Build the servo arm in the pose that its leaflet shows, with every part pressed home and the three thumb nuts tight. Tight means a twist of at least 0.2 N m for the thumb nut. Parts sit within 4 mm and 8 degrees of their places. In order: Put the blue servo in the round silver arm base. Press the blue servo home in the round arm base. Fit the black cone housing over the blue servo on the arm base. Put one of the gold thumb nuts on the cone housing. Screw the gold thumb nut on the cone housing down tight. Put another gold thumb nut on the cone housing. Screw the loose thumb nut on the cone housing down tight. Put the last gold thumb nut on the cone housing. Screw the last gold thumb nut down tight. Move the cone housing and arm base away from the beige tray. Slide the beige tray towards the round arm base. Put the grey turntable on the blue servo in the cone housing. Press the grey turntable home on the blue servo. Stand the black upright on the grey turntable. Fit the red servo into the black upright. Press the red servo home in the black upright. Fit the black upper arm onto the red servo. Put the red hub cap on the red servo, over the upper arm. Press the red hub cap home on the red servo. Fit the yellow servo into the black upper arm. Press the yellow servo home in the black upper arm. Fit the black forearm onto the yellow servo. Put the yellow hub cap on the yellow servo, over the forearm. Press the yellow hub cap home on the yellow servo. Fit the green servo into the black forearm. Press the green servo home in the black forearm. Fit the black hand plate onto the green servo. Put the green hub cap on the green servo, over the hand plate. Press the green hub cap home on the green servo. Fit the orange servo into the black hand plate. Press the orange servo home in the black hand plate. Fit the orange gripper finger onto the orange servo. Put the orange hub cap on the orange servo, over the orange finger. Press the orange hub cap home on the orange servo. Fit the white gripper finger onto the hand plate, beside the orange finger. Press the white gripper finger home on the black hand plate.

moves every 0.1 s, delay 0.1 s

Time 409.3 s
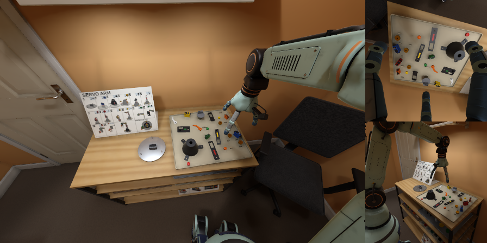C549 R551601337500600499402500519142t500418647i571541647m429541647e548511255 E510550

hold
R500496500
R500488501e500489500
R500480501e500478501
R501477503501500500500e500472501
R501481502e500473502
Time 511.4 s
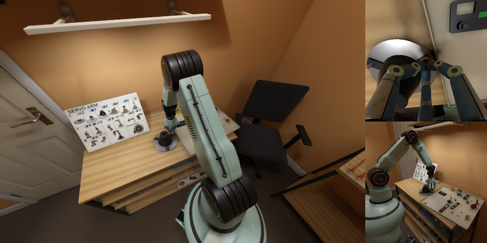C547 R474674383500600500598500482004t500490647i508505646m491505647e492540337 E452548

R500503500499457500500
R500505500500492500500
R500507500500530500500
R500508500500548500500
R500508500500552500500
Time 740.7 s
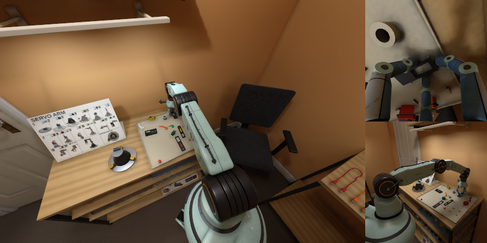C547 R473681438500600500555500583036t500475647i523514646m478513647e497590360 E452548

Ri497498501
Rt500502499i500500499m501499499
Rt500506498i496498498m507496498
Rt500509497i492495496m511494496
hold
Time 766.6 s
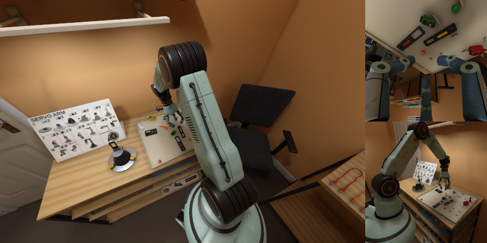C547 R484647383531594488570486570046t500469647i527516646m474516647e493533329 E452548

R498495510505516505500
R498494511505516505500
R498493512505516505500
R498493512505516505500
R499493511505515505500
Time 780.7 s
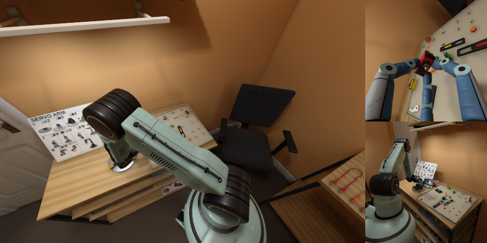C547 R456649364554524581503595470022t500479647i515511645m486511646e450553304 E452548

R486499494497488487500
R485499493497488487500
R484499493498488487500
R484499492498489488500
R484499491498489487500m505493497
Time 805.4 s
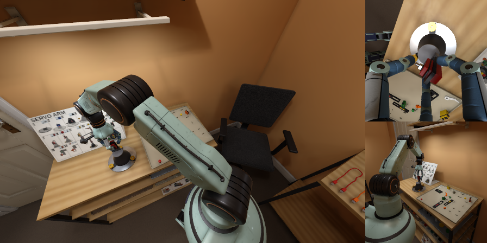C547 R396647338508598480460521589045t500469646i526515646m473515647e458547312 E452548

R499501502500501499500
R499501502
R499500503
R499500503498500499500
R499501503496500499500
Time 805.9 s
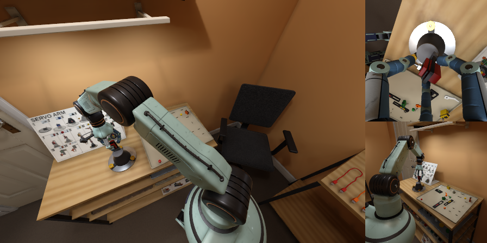C547 R395647339509598480461522589045t500469646i526515646m473515647e458548312 E452548

R499501504496500498500
R499500504496500498500
R499500502496500498500
R499500502496500498500t500502500
R499501502497500499500t500503500
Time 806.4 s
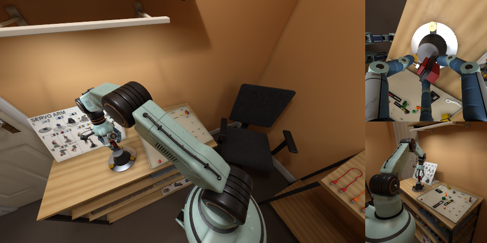C547 R395647340513595473462530587047t500466647i526515646m473515647e456554315 E452548

R499500502498500500500t500504500
Rt500505499
R500500500501500500500
Rt500505498
Rt500505498
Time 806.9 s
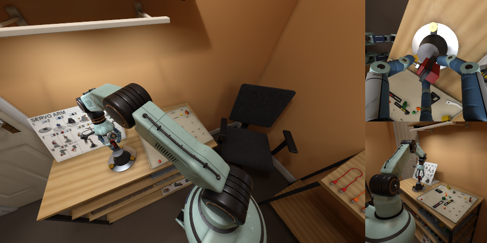C547 R395647340513595471462532587046t500467647i526515646m473515647e455556316 E452548

Rt500505498
hold
Rt500505499
R500500501501500501500t500502500i496498501m505497500
Rt500501500
Ri496498500m505497500
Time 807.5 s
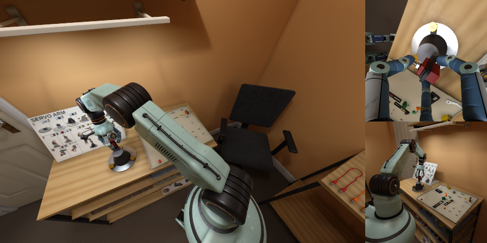C547 R395647340513595472462531587044t500467647i525514647m475514647e456555316 E452548

Ri495497500m505497500
Ri495497500m505497500
Ri495497500m505497500
Rt500502499i494497499m501500499
R499500500t500509497i493496496m507496496
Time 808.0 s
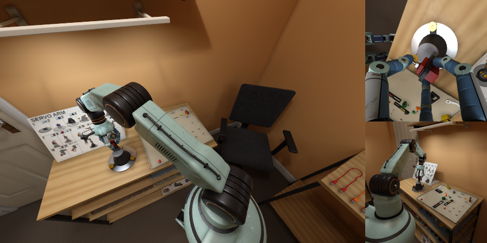C547 R395647341512595472462531587036t500466648i519511648m481511647e456555316 E452548

Rt500519493i481489489m519489489
Rt500530487i471483479m530482479
Rt500535483i468479474m534479473
Rm532479474
Rt500533484
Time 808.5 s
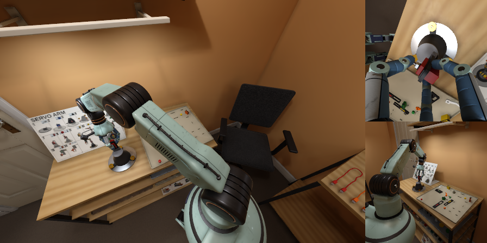C547 R395648340512595473462530587030t500468647i515510645m484510645e456555316 E452548

Ri470479475
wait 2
Rt500522491i479485486m522485486
Rt500505499i495496498m506496498
Rt500499500i501501500m499501500
Rt500497500i503502500m497502500
Rt500494500i508504500m493504500
Rt500492499i515507500m486507500
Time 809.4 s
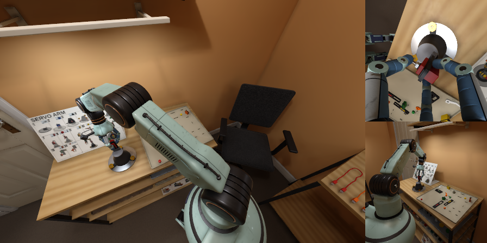C547 R395647340512595472462530587036t500465647i518512646m482512646e456555316 E452548

Rt500495500i512506501
Rt500502500m493503501
Rt500505500i503501500
Ri501500500
hold
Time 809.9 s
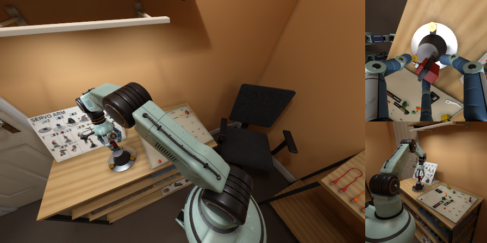C547 R395647340512595472462531587056t500463647i531518646m469518647e456555316 E452548

Rt500501500
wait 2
R502500497502500501500
R503499495504500502500
R503496494506500502500
R502492496506499502500
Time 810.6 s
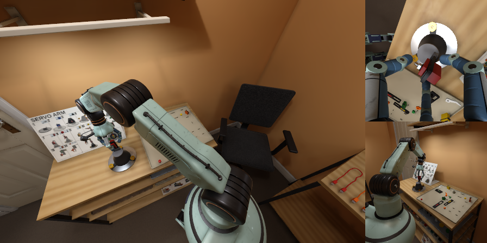C547 R396647339511597476461526588055t500464647i531518646m469518647e457552314 E452548

R500482500
R499474504
R498472506
R498478505
R499488503
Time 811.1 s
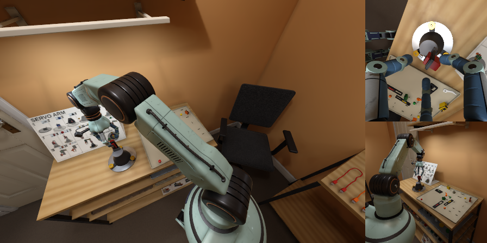C547 R395636340509598480460522589055t500464647i531518646m469518647e460545311 E452548

R500496501
hold
hold
R499496500t500505500i496497500m505497500
R499490500
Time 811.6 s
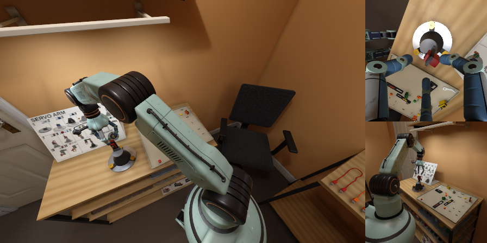C547 R395634341510598480460522589055t500464647i531518646m469518647e460545312 E452548

R500481500t500505500i496498500m505497500
R501474500t500503499i497498499m504497498
R500471499t500511497i487493496m514492495
R500473499t500503499i496498499m505497498
R500480500t500508498i490494497m509495497
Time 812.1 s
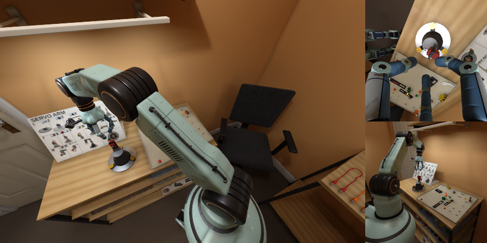C547 R395621341509598480460522589031t500475645i521512644m481511644e462542310 E452548

R500487500t500495502i505503502m493504503
R500494500t500495502
R500498500
hold
hold
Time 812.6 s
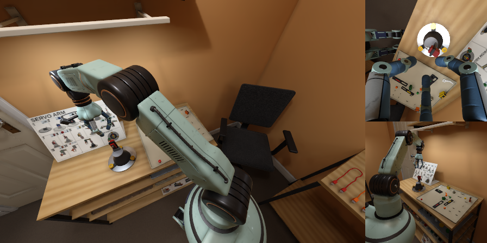C547 R395616341509598480460522589040t500471647i524514646m476514647e463540310 E452548

hold
B502504500
B505510500
B508517500
B510523500
B513528501
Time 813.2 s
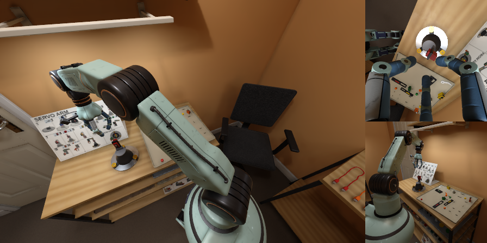C547 R395616340509598480460522589041t500471647i525514646m476514647e464540310 E452548

B514531501
B515533501
B515533500
B516533500
B514529500
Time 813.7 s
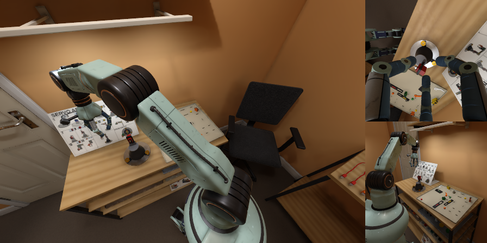C547 R395616341509598480460522589041t500471647i525514646m476514647e465540310 E452548

B511524501
B509519501
B506513500
B503507500
hold
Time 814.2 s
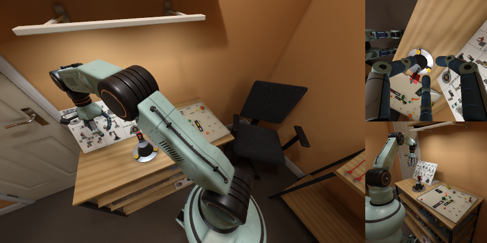C547 R395617341510598480460522589041t500471647i525514646m476514647e464540310 E452548

hold
hold
hold
hold
hold
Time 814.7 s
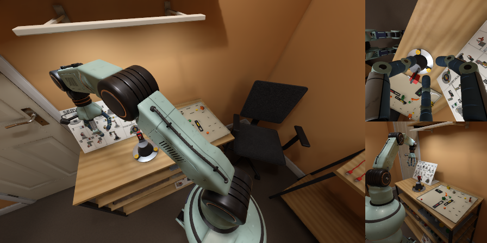C547 R395617341510598480460522589041t500471647i525514646m476514647e463540310 E452548

hold
R506501501
R513504502
R523506505501500501500
R532509507502500501500
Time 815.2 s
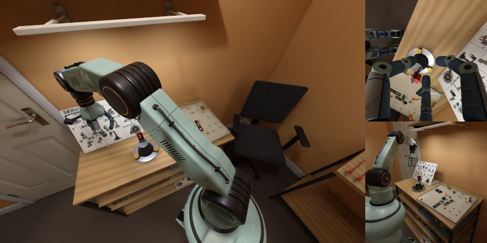C547 R399618341509598480460522589041t500471647i525514646m476514647e465539310 E452548

R541511508502500501500
R545513510
R548513510502500500500
R548513510503500501500
R548513510
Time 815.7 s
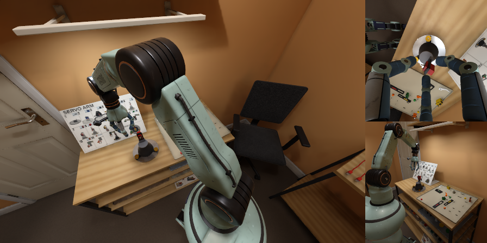C547 R422625346507598484460518590041t500471647i525514646m476514647e478527308 E452548

R548513510502499500500
R548513510502499500500
R547513510502500500500
R548514510502500500500
R547514510502500501500
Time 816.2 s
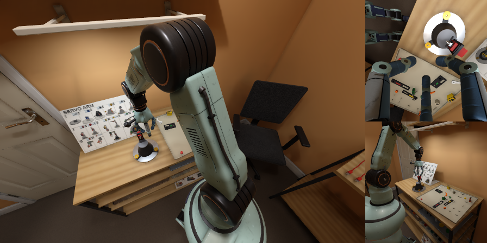C547 R449632352505599487459514590041t500471647i525514646m476514647e491519307 E452548

R546516510502500501500
R547519509502500500500
R546520509503500500500
R545521509
R545523509502500500500
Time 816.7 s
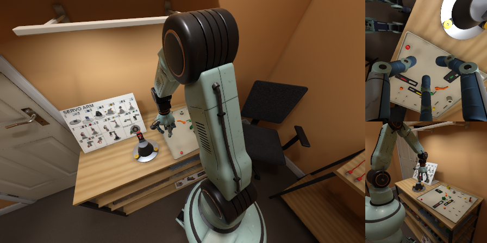C547 R474642357503600491459510591041t500471647i525514646m476514647e500517309 E452548

R545523510503500500500
R545522510503500500500
R545523509502499500500
R544523509502499500500
R545523509502500501500
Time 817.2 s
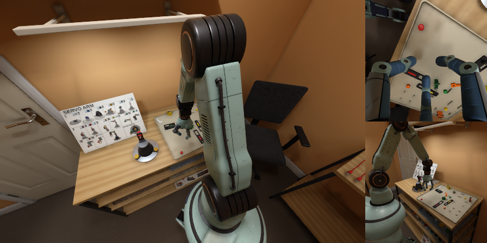C547 R499655362501600494458506591041t500471647i525514646m476514647e507519317 E452548

R545523509503500501500
R544522509
R541521509502500500500
R535518508502500500500
R525512505
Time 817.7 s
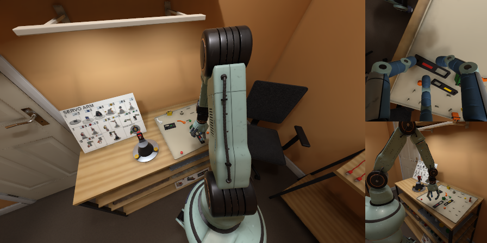C547 R522667367499600498458501591041t500471647i525514646m476514647e517525329 E452548

R515507503
R507504501
hold
hold
hold
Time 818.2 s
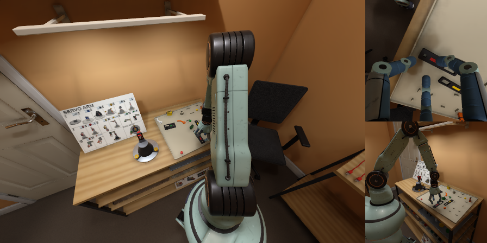C547 R528670368499600499458501591041t500471647i525514646m476514647e522528332 E452548

R500504501
R500509501501500500500
R500514501
R500518501501500499500
R499519501
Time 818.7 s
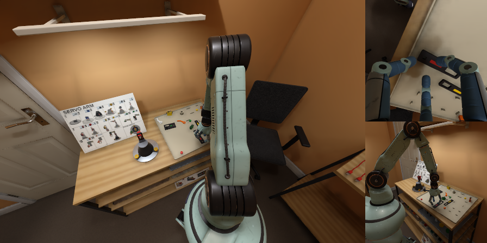C547 R528674368500600500458500591041t500471647i525514646m476514647e522530335 E452548

R499517501
R500512500
R500507500
R500503500
hold
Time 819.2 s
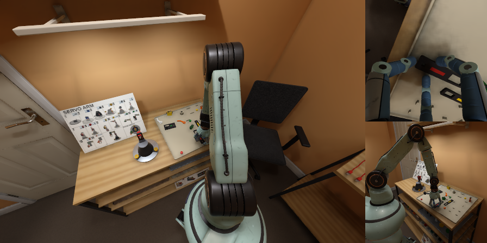C547 R528681368500600500458500591041t500471647i525514646m476514647e521536341 E452548

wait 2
R500501500
hold
R500502500
R500502500
R500502500
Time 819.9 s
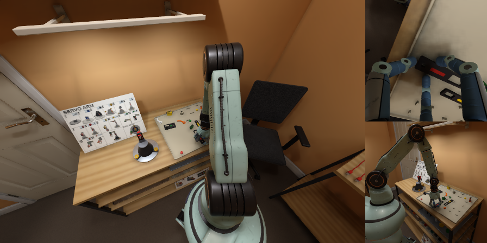C547 R528682368500600500458500591040t500472646i525514646m476514647e521537341 E452548

R501502500499500500500
R500500500500500500500
Rt500498501
hold
hold
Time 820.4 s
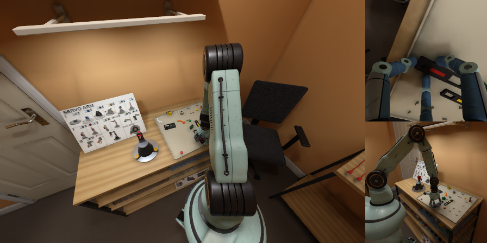C547 R528682368500600500458500591041t500472647i525514646m476514647e521537341 E452548

hold
Rt500498500
Rt500504500i497498500m505497500
Rt500505500
Ri496498500m505497500
Rt500505500i496498501m505497500
Rt500501500m501500500
R500501500499500500500t500503499i497498499m505497498
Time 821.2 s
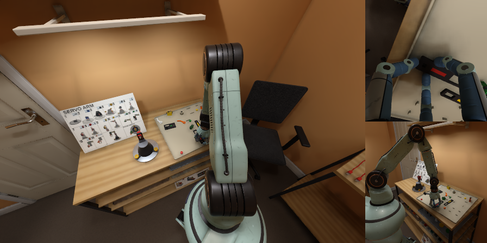C547 R528682368500600500458500591032t500476647i522513647m480512648e521537341 E452548

Rt500506497i493496496m508495496
hold
Ri494497497
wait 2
R500499500t500504499
R500496500
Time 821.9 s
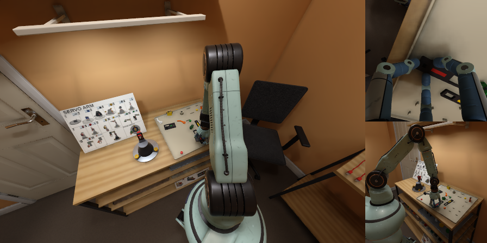C547 R528682368500600499458501591029t500478646i520512646m481511647e521537341 E452548

R500491500m506497498
R500486500t500503499i494497498m507498497
R500481500t500503499i493497498m508498497
R500480500t500503498i491497497m509497496
R500484500t500504498i490496496m510496496
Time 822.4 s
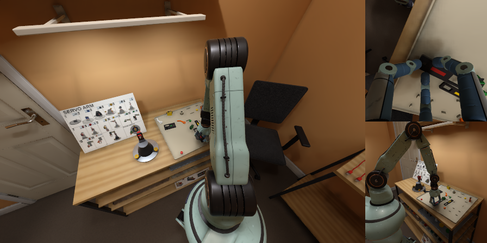C547 R528675368500600500458501591023t500482645i520510646m483508646e521532337 E452548

R500490500
R500495500
hold
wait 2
B500499500
B498496500
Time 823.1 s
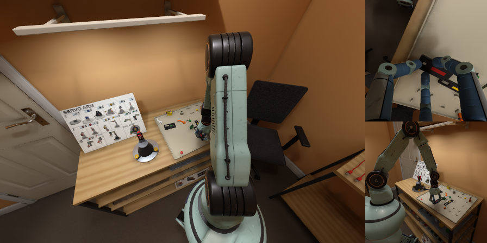C547 R528671368500600499458501591023t500482645i520510646m483508646e521529333 E452548

B496491500
B493486500
R502500501 B491482500
B490478500
B489474500
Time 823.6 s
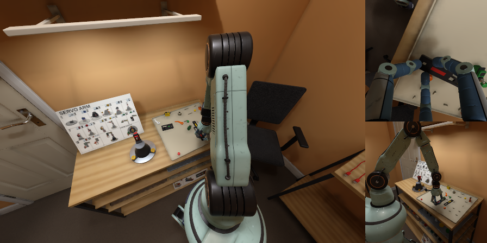C547 R528671368501600499458501591023t500482645i520510646m483508646e521529333 E452548

B487471499
B485469499
B484466500
B484464500
B484464500
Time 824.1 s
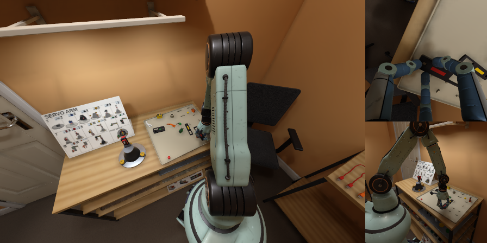C547 R528671368501600499458501591023t500482645i520510646m483508646e521529334 E452548

B483464500
B483463500
B483464499
B484465499
B485467500
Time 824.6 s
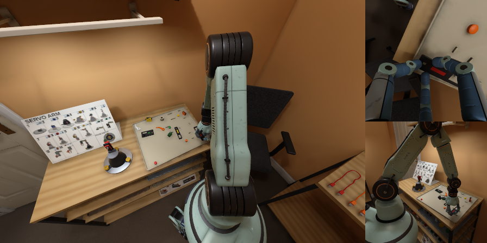C547 R528671368500600499458501591023t500482645i520510646m483508646e521529333 E452548

B487471500
B487473500
B489477500
B491481500
B493485499
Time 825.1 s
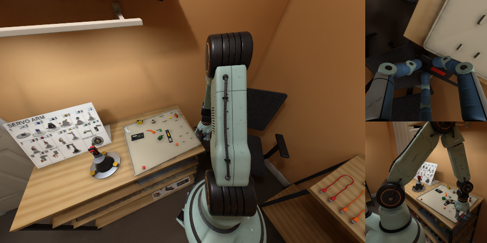C547 R528671368500600499458501591023t500482645i520510646m483508646e521529333 E452548

B495489499
B498494500
hold
hold
hold
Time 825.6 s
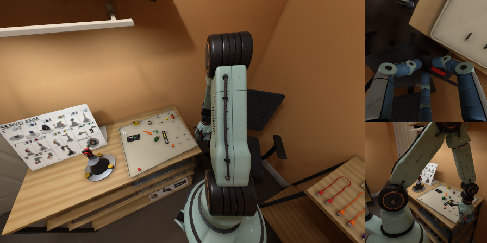C547 R528671368500600499458501591023t500482645i520510646m483508646e521529333 E452548

hold
hold
hold
hold
R496497497
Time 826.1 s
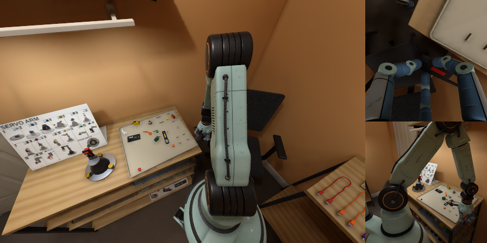C547 R528671368500600499458501591023t500482645i520510646m483508646e521529333 E452548

R490492493
R482485488
R474480483
R467475478
R464472476
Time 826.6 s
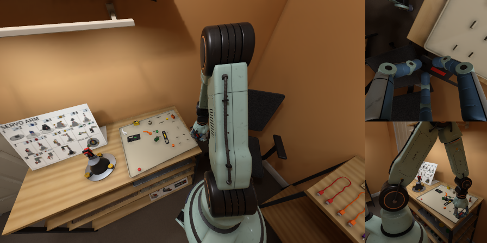C547 R519664362501600500458501591023t500482645i520510646m483508646e517524326 E452548

R463471475
R463472475
R465476477498500499500
R469484479497500496500
R472494483496499492500
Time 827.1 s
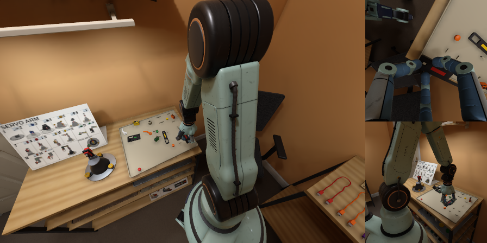C547 R500649349503600499458502591023t500482645i520510646m483508646e510513307 E452548

R476503487495499489500
R481508492496499487500
R484510496498499485500
R485510499502499484500
R485509501505499485500
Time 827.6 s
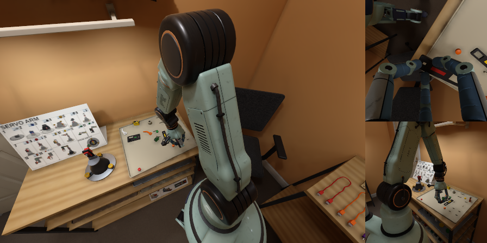C547 R490652344528596494459517590023t500482645i520510646m483507646e499517308 E452548

R484508503507499486500
R483506505510498487500
R481505506512497488500
R479504507513497490500
R477503508515497491500
